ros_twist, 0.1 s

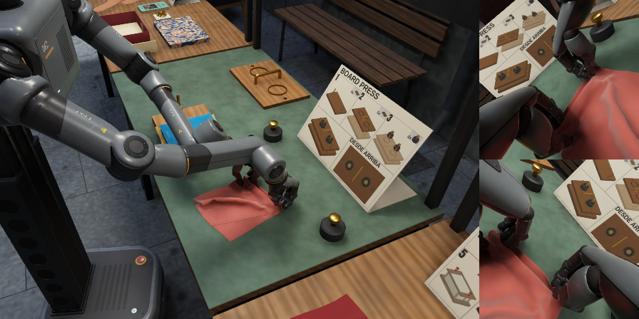R 682 -129 21, -12 -10 -99, 75 65 -16, 0, tips 16 44 121, 24 56 124, 6 56 124, -13 52 121. L 597 -26 20, 1 0 -100, -99 -14 -1, 16, tips 17 -30 124, 25 -63 125, 6 -63 125, -14 -63 121. Base. Camera 510 -953 899, 5 76 -65, 100 -8 -1

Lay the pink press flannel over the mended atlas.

right_twist: {linear: {x: 0.000, y: 0.000, z: 0.000}, angular: {x: 0.00, y: 0.00, z: 0.00}}
right_gripper: {position: 0.000}
right_thumb: {thumb_x: 0.000, thumb_y: 0.000, thumb_z: 0.000}
right_index: {index_x: 0.000, index_y: 0.000, index_z: 0.000}
right_middle: {middle_x: 0.000, middle_y: 0.000, middle_z: 0.000}
right_ring: {ring_x: 0.000, ring_y: 0.000, ring_z: 0.000}
left_twist: {linear: {x: 0.000, y: -0.001, z: 0.012}, angular: {x: 0.00, y: 0.00, z: 0.00}}
left_gripper: {position: 0.026}
left_thumb: {thumb_x: 0.000, thumb_y: 0.047, thumb_z: -0.005}
left_index: {index_x: 0.011, index_y: -0.051, index_z: 0.001}
left_middle: {middle_x: 0.000, middle_y: -0.061, middle_z: 0.000}
left_ring: {ring_x: -0.011, ring_y: -0.053, ring_z: 0.000}
cmd_vel: {linear: {x: 0.000, y: 0.000}, angular: {z: 0.00}}
